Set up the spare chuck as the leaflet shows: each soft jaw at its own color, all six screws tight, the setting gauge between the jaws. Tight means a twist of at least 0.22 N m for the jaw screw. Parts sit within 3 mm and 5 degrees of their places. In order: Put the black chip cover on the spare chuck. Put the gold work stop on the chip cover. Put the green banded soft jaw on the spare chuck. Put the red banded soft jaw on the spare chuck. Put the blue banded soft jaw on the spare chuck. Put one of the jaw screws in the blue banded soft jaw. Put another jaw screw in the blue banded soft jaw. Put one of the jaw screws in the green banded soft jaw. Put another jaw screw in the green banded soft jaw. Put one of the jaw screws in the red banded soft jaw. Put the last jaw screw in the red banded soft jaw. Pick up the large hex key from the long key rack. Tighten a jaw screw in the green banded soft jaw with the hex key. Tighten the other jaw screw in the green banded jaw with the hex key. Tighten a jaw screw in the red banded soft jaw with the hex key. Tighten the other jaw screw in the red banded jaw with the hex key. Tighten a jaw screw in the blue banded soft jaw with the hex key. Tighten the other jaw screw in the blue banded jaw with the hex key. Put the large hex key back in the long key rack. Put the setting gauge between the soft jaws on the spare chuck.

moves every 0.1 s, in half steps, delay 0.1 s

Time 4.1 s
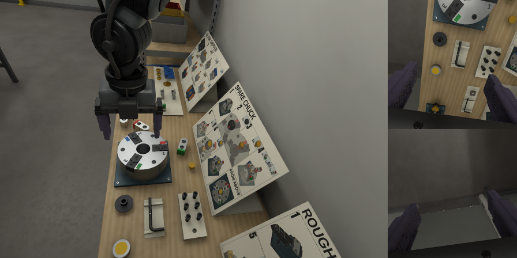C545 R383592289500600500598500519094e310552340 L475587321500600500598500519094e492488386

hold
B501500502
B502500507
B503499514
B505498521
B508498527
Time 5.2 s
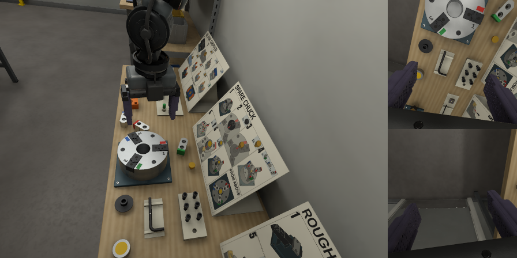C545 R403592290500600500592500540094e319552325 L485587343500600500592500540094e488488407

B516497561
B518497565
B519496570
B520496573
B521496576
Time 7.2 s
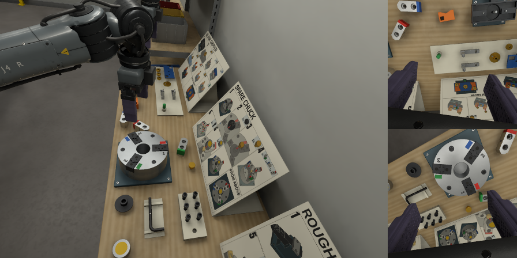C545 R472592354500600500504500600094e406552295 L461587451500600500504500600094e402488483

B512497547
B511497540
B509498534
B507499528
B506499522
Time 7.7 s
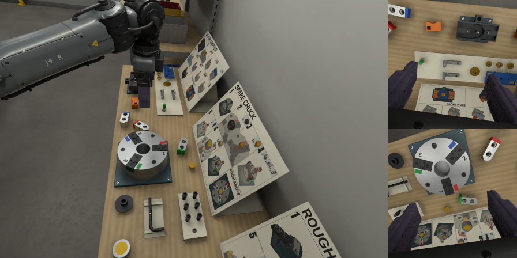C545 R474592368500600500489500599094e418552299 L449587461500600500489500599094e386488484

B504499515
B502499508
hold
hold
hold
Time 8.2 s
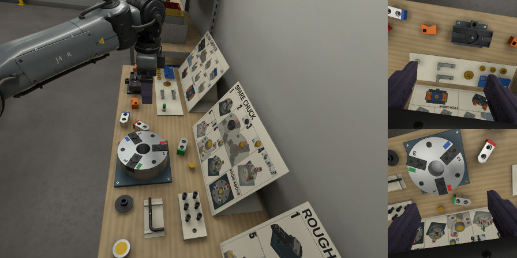C545 R475592370500600500486500599094e420552300 L446587463500600500486500599094e383488484

R500508500e500508500 L500508500e500508500
R500522500e500522500 L500522500e500522500
R499538499e500536500 L500538500e500536500
R500548500e500542500 L500548500e500544500
R500552500e499542499 L500550500e500548500
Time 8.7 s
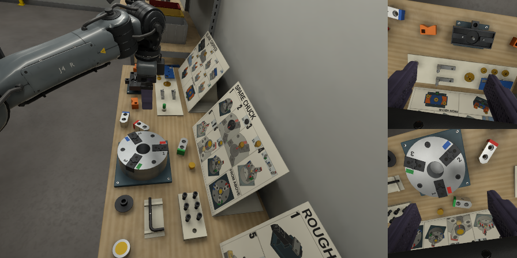C545 R475600370500600500486500599094e420559300 L446595463500600500486500599094e383496484

R500546500e500540500 L500546500e500544500
R500540500e500540500 L500540500e500540500
R500538500e500540500 L500538500e500538500
R500536500e500540500 L500538500e500538500
R500530500e501540501 L500530500e499534501
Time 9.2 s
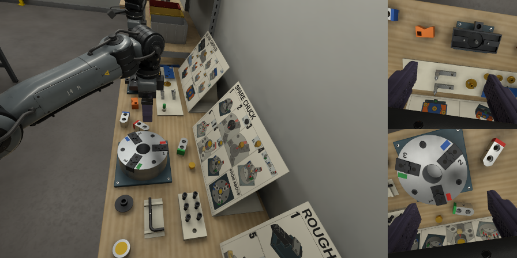C545 R475612370500600500486500599094e420570300 L446607463500600500486500599094e383507484

R500516500e501528501 L500516500e499520501
Le499506501
hold
hold
hold
R495508480500502500460 L503514489500500500460
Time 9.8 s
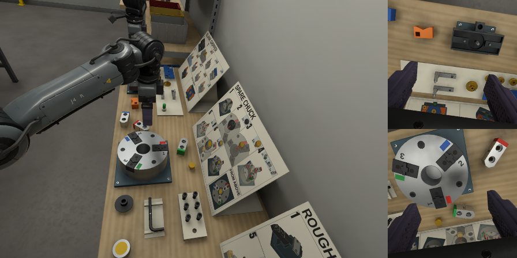C545 R475613370500600500486500599094e420574300 L446608463500600500486500599094e383510484

R492516456500506500460 L508528474500500500460
R487530429500512500460 L515546454500498500460
R484538414500516500500 L520558444
R483546407500520500500 L522562435500498500466
R485552409500524500460 L523560430500496500500
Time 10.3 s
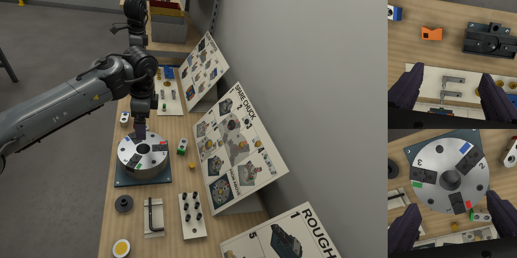C545 R471622351500600501499499600070e410578285 L451621450500600500485500599056e389526479

R482556411499524501472 L525556429
R483560416499526501500 L525552426500498500500
R484564417499526499500 L525544423500496500500
R484568420499524499500 L525536426
R487570426500520500500 L521522440
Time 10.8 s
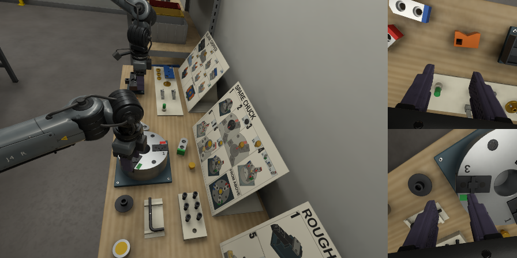C545 R467637329500600500521500598042e395578273 L457634432500600500482500598050e398544467

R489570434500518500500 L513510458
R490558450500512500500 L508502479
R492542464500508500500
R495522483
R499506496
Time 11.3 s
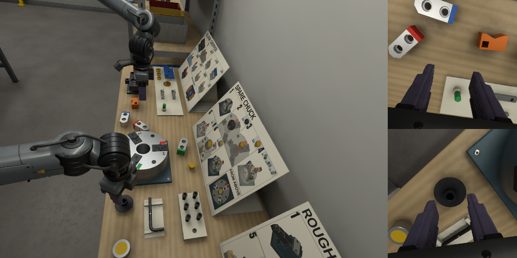C545 R464653314499600500533500594042e386577274 L460636424500600500482500598050e402547464

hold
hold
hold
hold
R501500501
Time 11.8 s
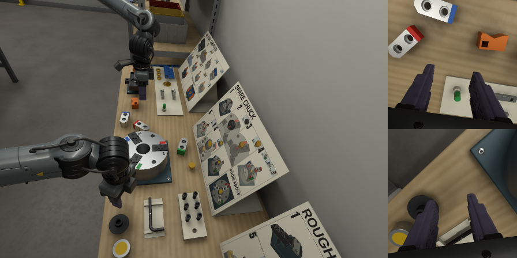C545 R464653314500600500533500594042e386577274 L460636424500600500482500598050e401547464

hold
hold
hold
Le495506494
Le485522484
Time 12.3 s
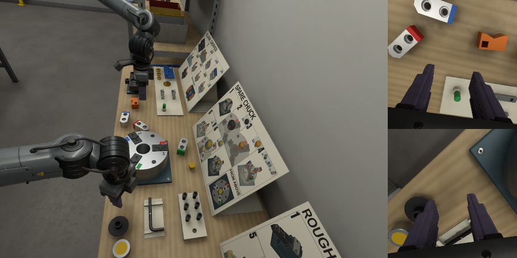C545 R464653315500600500533500594042e387577274 L460636424500600500482500598050e401547464

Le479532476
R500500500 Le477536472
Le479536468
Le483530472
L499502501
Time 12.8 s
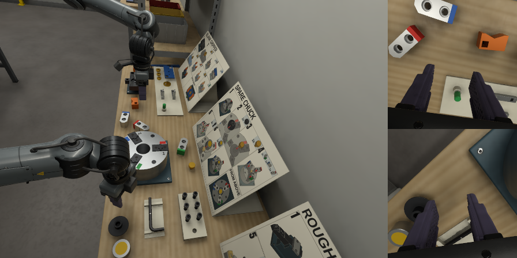C545 R464653315500600500533500594042e387577274 L460636424500600499482501598050e395556456

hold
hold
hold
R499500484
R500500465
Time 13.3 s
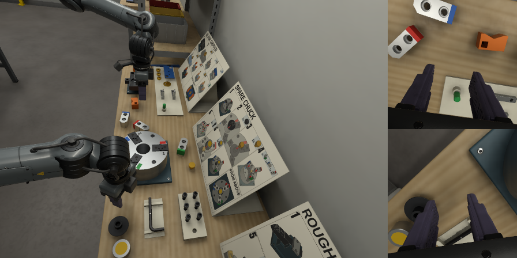C545 R464653313500600500533500594042e386577274 L459636424500600500482500598050e395557456

R500500443
R502500434
R501500442499500499500
R501500459
R501500477
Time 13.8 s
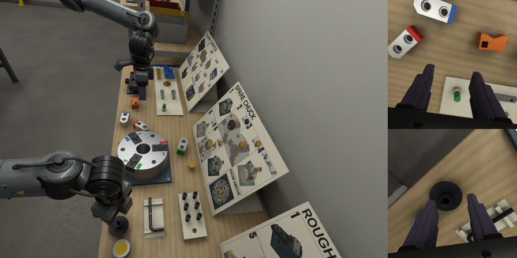C545 R465653299500600500533500594042e380576274 L459636424500600500482500598050e395557456

hold
hold
hold
R499516499
R499530499
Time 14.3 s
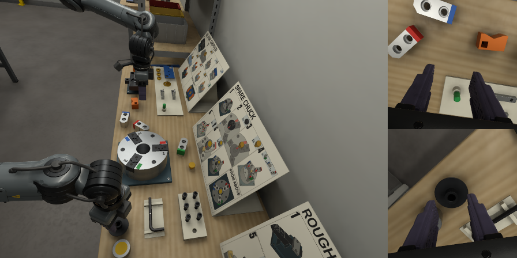C545 R465654298500600500533500594042e380576274 L459636424500600500482500598050e395557456

R500536500
R500536500
R500526500
R500516500500500500460
R501508499500500500460
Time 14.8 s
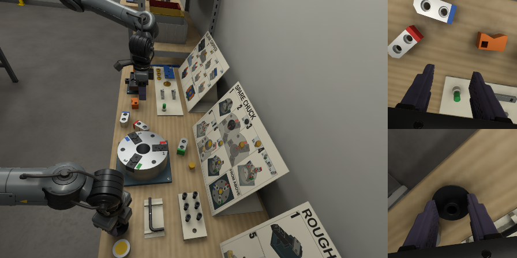C545 R464662298500600500533500594042e382576276 L459636424500600500482500598050e395557456

R500504500500500500460
R500502500
hold
R500500500500500500473
hold
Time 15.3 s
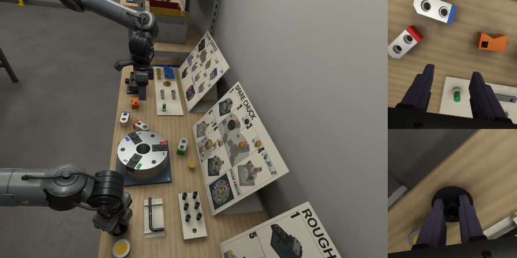C545 R465663298500600500533500594021e382576276 L459636424500600500482500598050e395557456

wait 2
R500484503
R501466510
R504448529
R507434550
R509430567
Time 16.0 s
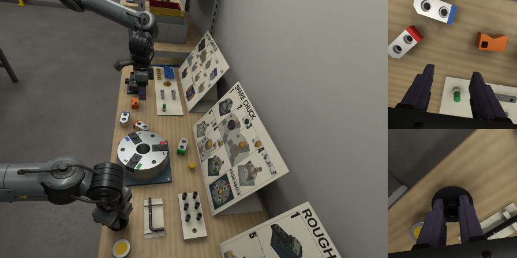C545 R465654302500600500533500594021e383576273 L459636424500600500482500598050e395557456

R509434573
R510440577
R512446581
R513452586
R512460591
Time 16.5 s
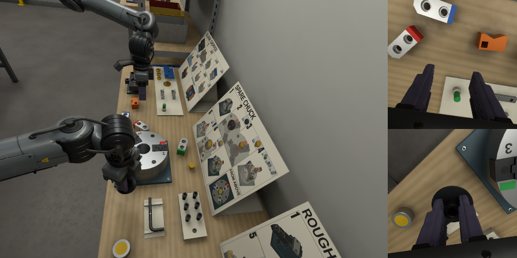C545 R468636326500600499533501594021e396578272 L459636424500600500482500598050e395557456

R512472594
R512484594
R512502594
R511518587
R508522568
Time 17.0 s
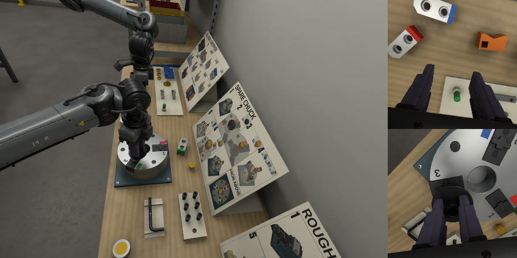C545 R471634349500600499533501594021e410577286 L459636424500600500482500598050e395557456

R505520544
R502514520
hold
hold
R500498500
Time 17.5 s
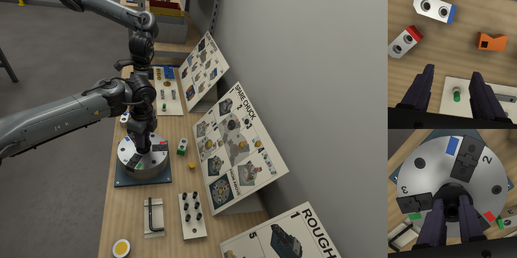C545 R472638358500600500533500594021e412577291 L459636424500600500482500598050e395557456

R500500500
R500508500
R500518500
R500524500
R500522500
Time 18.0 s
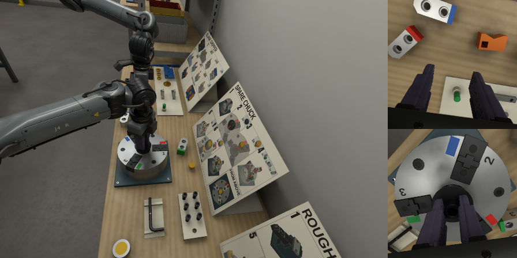C545 R472641358500600500533500594021e411577292 L459636424500600500482500598050e395557456

R500516500
R500512500
R500512500
R500514500
R500518500
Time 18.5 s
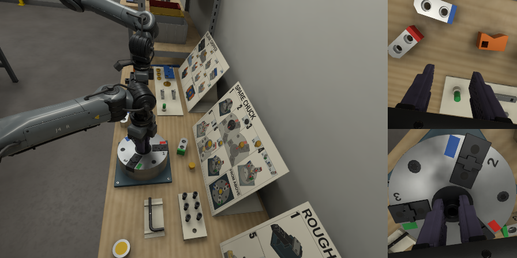C545 R472644358500600500533500594021e411576293 L460636424500600500482500598050e395557456

R499522499
hold
R500520500500500500500
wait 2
R500510500
R500500500
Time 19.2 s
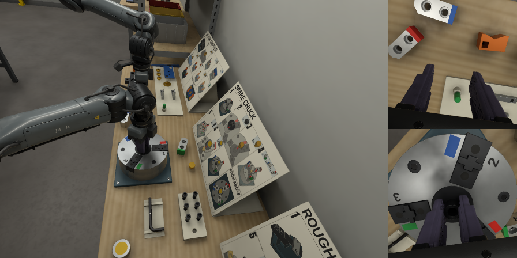C545 R472644358500600500533500594021e411577293 L459636424500600500482500598050e395557456

R500496500
R500494500
R500492500
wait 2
R500496500500500500510
R500500500500500500509
hold
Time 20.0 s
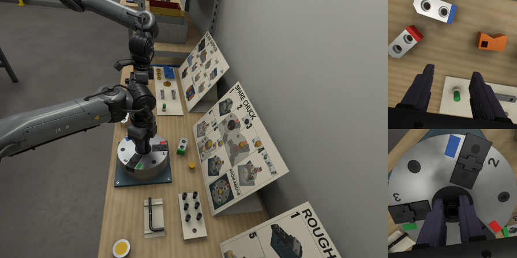C545 R472644358500600500533500594021e411576293 L460636424500600500482500598050e395557456

hold
hold
hold
hold
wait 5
R500480500
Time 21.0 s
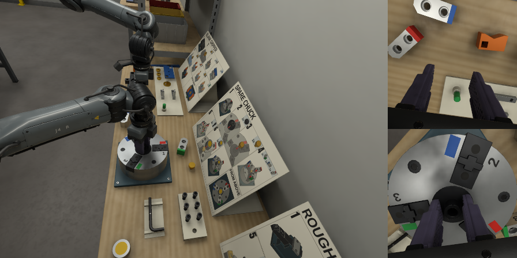C545 R472644358500600500533500594030e411576293 L459636424500600500482500598050e395557456

R507458499500498500514
R531454496500492497500
R558464496500484494500
R585486496502476490500
R602508497502468487500
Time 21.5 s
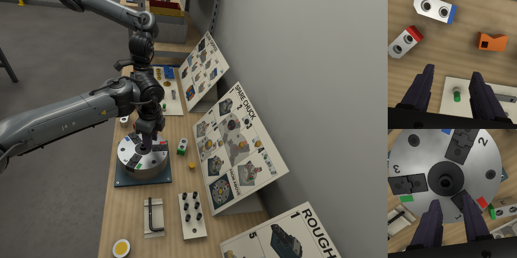C545 R484635357505600501522498598041e417575294 L459636424500600500482500598050e395557456

R606526495501464486500
R604540495499462484500
R596554496498464486500
R587558497498468486500
R568550498498478489500
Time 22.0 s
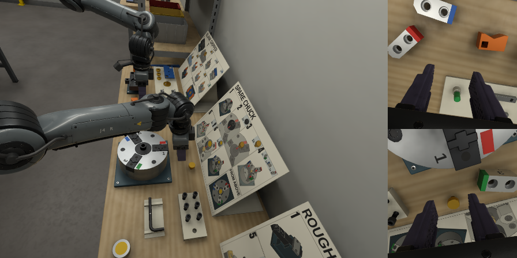C545 R512647356517599503488499599044e434569300 L460636424500600500482500598050e395557456

R545540497499486493500
R521522500
hold
R500502500
hold
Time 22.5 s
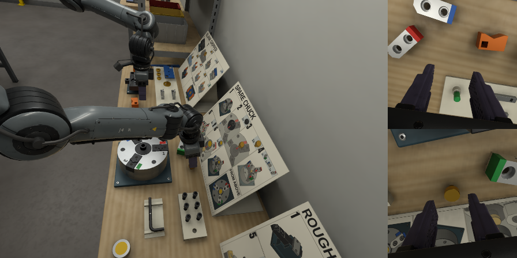C545 R518653355519598504481500598044e440565302 L459636424500600500482500598050e395557456

hold
R500514500
R500530500
R503536500
R501536501
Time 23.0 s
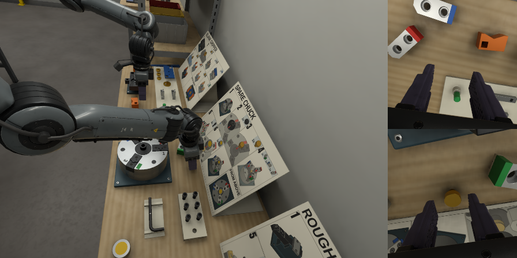C545 R518658355519598504482500598044e443562305 L459636424500600500482500598050e395557456

R500526500
R499516499500500500460
R500508500500500500460
R501504501500500500460
hold
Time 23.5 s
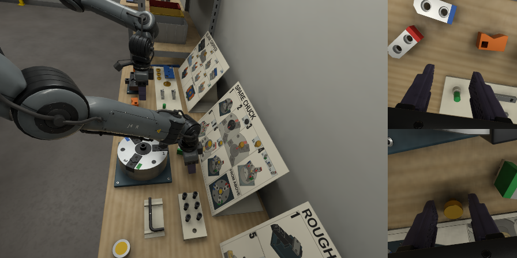C545 R518662355520598504482500598044e447558309 L459636424500600500482500598050e395557456

hold
R500500500500500500462
hold
hold
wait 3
R500480500
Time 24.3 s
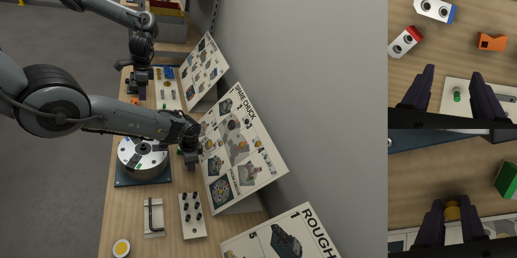C545 R518663355519598504482500598025e447558309 L459636424500600500482500598050e395557456

R500458500500502500500
R490442498500508500500
R480428499500514500500
R457428501500520500500
R435434502499526501500
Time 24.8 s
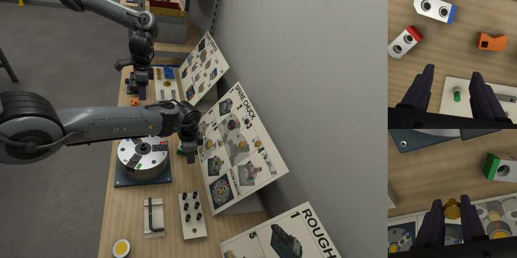C545 R513646355520598502491499600025e434569299 L460636424500600500482500598050e395557456

R418446504499528501500
R412454507499528501500
R406464504499530501500
R404474504500528500500
R404486504500526500500
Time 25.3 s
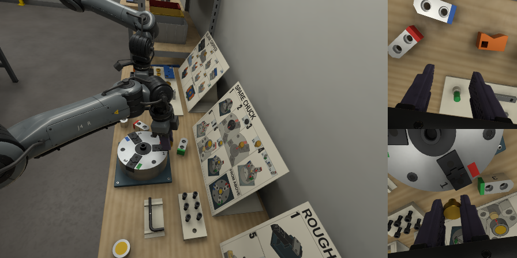C545 R489634357520598497518500598025e423575288 L459636424500600500482500598050e395557456

R408496505499522501500
R426502505499516501500
R449506503500510500500
R474506502
hold
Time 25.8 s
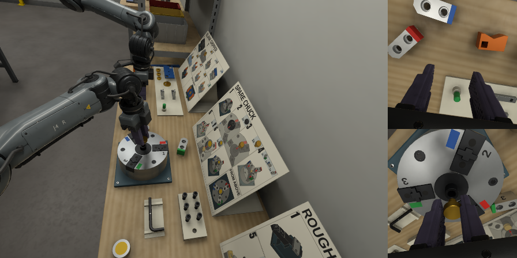C545 R471634358519598494531500595025e421576283 L459636424500600500482500598050e395557456

hold
hold
R500512500
R503522500
R501526501
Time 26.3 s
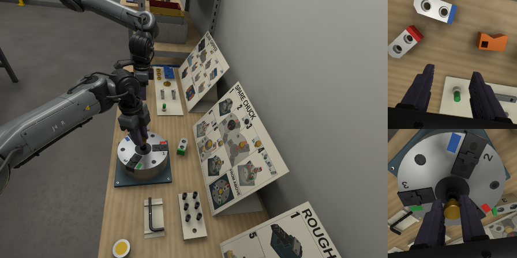C545 R471637358519598494531500595025e419576284 L459636424500600500482500598050e395557456

R500524500
R500518500
R500512500
R500510500
R500516500
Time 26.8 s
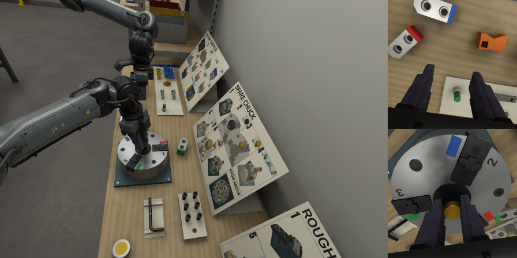C545 R471640358519598494531500595025e418576285 L460636424500600500482500598050e395557456

R500520500e496502498
R500522500
R500522500
hold
hold
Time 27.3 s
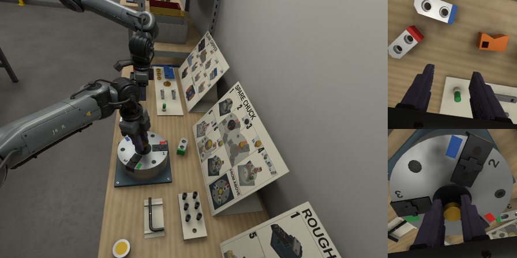C545 R472641358519598494531500595025e418576284 L460636424500600500482500598050e395557456

hold
R500508500
R500502500
R500498500
R500494500
hold
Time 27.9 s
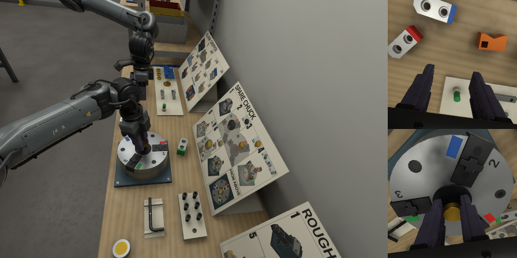C545 R472641358519598494531500595025e418577284 L459636424500600500482500598050e395557456

hold
R500498500500500500516
R500500500
hold
hold
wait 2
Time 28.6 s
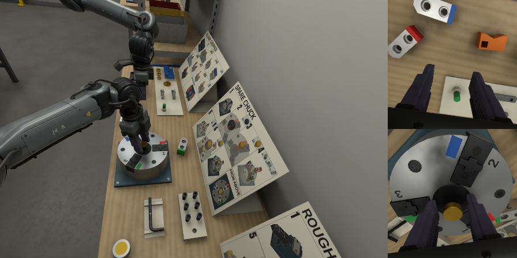C545 R472641358519598494531500595041e418576284 L459636424500600500482500598050e395557456

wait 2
R500480500 L515508484500492500500
R503458494 L533516468501484499500e541506482
R518452473500496503500 L552524450501472499500e565500479
R529458452498490504486 L568530441503460500500e581502464
R540476428500486506500 L574532433504450499500e577514441
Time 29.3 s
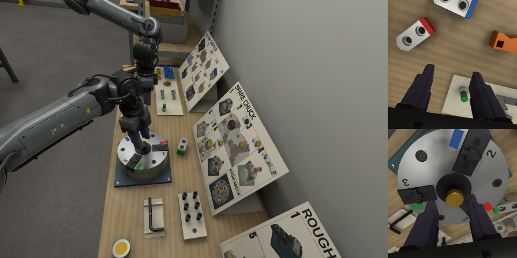C545 R474633354518598494529500596041e419576279 L468641416500600501465499594050e408558450

R550492412500482508500 L574530430504442496500
R548504408498478510500 L571528430504438496500
R551508410500476508500 L574526433504436496500
R555514409500476508500 L576524432503438494500
R553518406499476511500 L574522430503440494500
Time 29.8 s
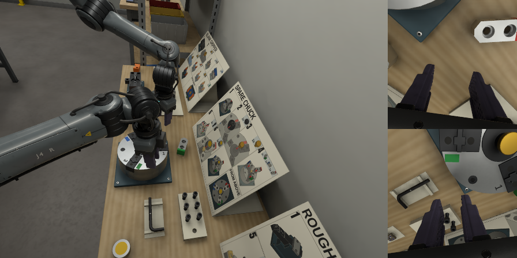C545 R488632330511599497509502600027e410578277 L489649397501600505420497560050e425563427

R550520409501476510500 L577516430503446494500
R550522409501476507500 L574512433503454494500
R551524410501480507500 L558506448502468496500
R550524415501482507500 L540502464500480497500
R539520433501486504500 L522500483
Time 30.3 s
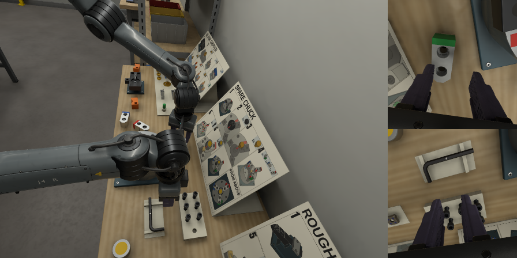C545 R502638304502600500487500599027e414577281 L507652379501600508402499521050e439557406

R526514455500492503500 L506502495501498499500
R511508476
R503502492 L499500501
hold
hold
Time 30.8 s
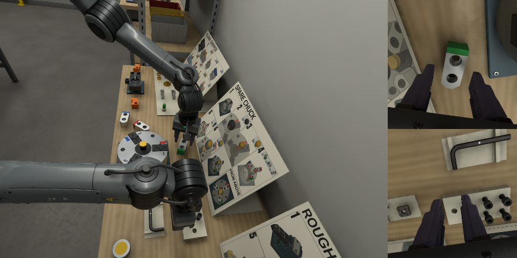C545 R507641295500600500481500598027e418577281 L509652378502600508402500519050e440557405

L500516500
L500530500
L499536499497500500500
L499536499
L499528501500500500500e514486477
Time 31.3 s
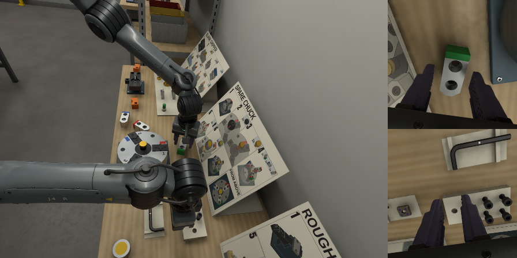C545 R507641295500600500481500598027e418577281 L509659378501600507402500519050e442555401

L500516500501500499460e512488484
L501508499500500500460e506496492
L500506500500498500460e502500496
Le500500497
hold
